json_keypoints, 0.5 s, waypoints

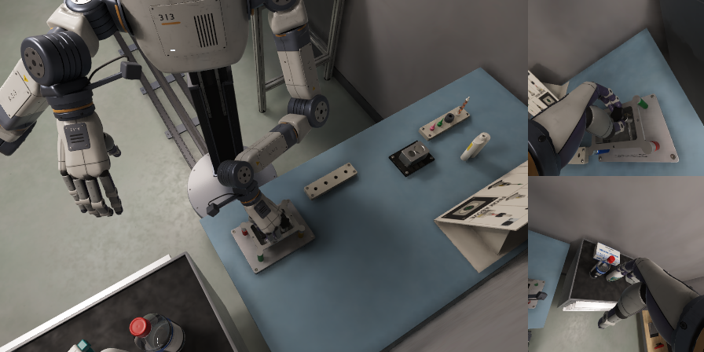R 544 -155 551, 0 0 -100, 100 0 0, 96, tips 15 -12 123, 21 106 124, 4 106 125, -13 107 122, -28 104 102. L 526 103 111, 0 1 -100, -80 -60 -1, 24, tips 15 -29 124, 24 -67 125, 6 -68 124, -10 -43 56, -22 -42 51. Base. Camera 907 81 1156, -47 4 -88, 15 99 -4
{"right": {"points": [543.6, -154.8, 670.9, 485.6, -154.7, 550.9, 601.6, -154.7, 550.9], "thumb": [15.0, -12.0, 123.1], "index": [21.1, 105.6, 124.2], "middle": [4.0, 106.2, 125.3], "ring": [-12.5, 106.7, 121.6], "little": [-28.1, 104.4, 102.2]}, "left": {"points": [526.0, 102.7, 231.1, 508.8, 90.1, 111.0, 544.0, 116.7, 111.2], "thumb": [15.2, -28.5, 123.9], "index": [23.7, -67.5, 124.9], "middle": [5.8, -67.8, 124.5], "ring": [-10.4, -42.6, 55.9], "little": [-21.9, -42.2, 51.0]}, "base": [0.0, 0.0, 0.000]}

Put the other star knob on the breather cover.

{"right": {"points": [544.0, -154.4, 671.1, 486.0, -154.4, 551.1, 602.0, -154.4, 551.1]}, "left": {"points": [526.9, 104.7, 229.1, 511.8, 105.7, 109.1, 541.5, 105.0, 109.1], "thumb": [16.2, -48.5, 117.8], "index": [21.9, -56.9, 122.2], "middle": [5.3, -58.5, 121.4], "ring": [-9.7, -42.2, 56.4], "little": [-21.5, -42.1, 50.9]}, "base": [0.0, -0.1, -0.001]}
